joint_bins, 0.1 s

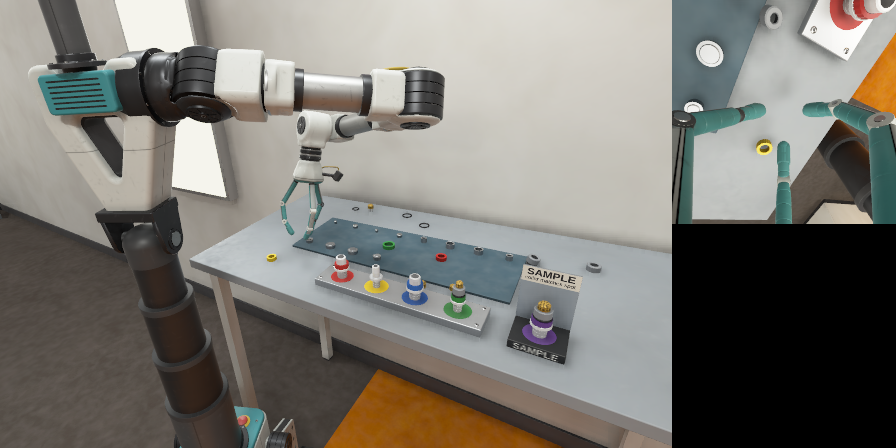R joints 54 79 -77 120 -91 80 68, 271 -267 96, -25 15 -96, -85 45 29, 47, tips 0 -29 199, 26 15 199, -26 15 199. Torso joints 506. Base. Camera -649 -550 561, 89 18 -42, 16 -98 -8

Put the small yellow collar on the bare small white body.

129 115 127 134 113 133 146 68 128 128 128 128 128 128 128 128 128 128 128 128 128
